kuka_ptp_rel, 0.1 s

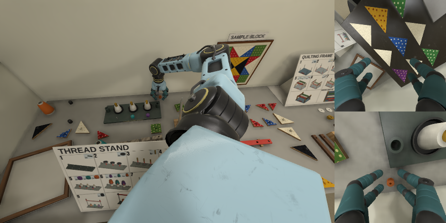R joints 35 82 -60 77 86 -62 -29, 390 -575 33, 2 -5 -100, 92 39 0, 29, tips 18 -22 131, 19 23 131, -19 22 131, -19 -22 131. L joints 120 69 -107 109 -76 98 121, 434 315 313, 0 0 -100, 13 99 0, 80, tips 18 48 131, 19 -48 131, -19 -49 131, -19 48 131. Torso joints 741. Base. Head -64 52. Camera 86 -68 634, 27 -55 -79, -90 -44 0

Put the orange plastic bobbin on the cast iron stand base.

R: PTP_REL {A1 -0.10, A2 -0.44, A3 -0.04, A4 -0.51, A5 -0.12, A6 0.20, A7 -0.14}
R: GRIP(27.6)
R: SET_index({index_x 0.0, index_y -2.6, index_z -1.0})
R: SET_middle({middle_x 0.0, middle_y -1.1, middle_z 0.0})
R: SET_ring({ring_x 0.0, ring_y 2.5, ring_z 0.0})
L: GRIP(81.0)
